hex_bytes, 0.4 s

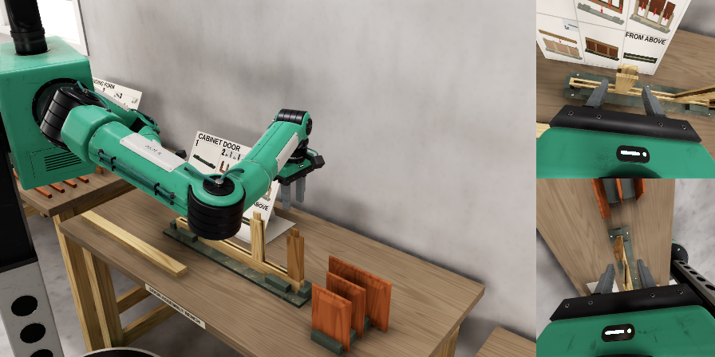R 43 675 1181, -1 100 0, -68 -1 -73, 42. L -239 803 1421, 46 73 50, 75 -1 -67, 62. Base. Camera 1775, -1 46 89, 100 3 0

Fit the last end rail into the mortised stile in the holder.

8097FD8058008008009EC9055C46D78056B081E6EC8007FF803
